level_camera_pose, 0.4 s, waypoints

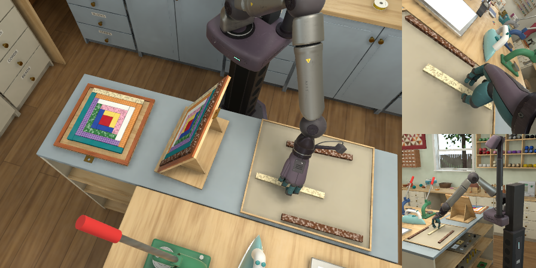R 320 974 309, 0 100 0, -31 0 -95, 28, tips 15 25 124, 24 68 125, 6 68 125, -10 40 66, -21 39 59. Base. Camera 1894, 1 89 45, 100 -1 0
R580744327500600500469500405028t500500500i500500500m500500500r500500500l500500500 B500500500

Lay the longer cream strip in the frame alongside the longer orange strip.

R580747327500600500469500405028l501500500
